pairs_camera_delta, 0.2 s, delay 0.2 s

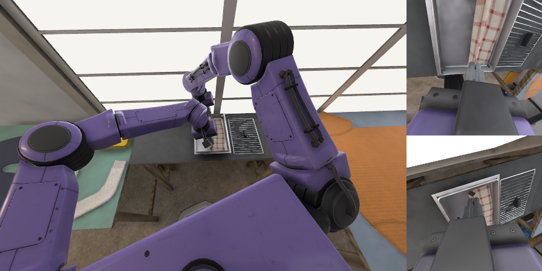R 29 -116 720, 32 50 80, 95 -19 -26, 3. L 36 26 630, 32 50 80, 95 -20 -26, 3. Camera 613, 0 -54 -84

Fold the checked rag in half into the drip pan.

R: position x=-17 y=+12 z=+17 rotation rx=-0.1 ry=-1.6 rz=+0.4 grip=+1 | L: position x=-18 y=+11 z=+17 rotation rx=+0.0 ry=-1.1 rz=+0.7 grip=+1
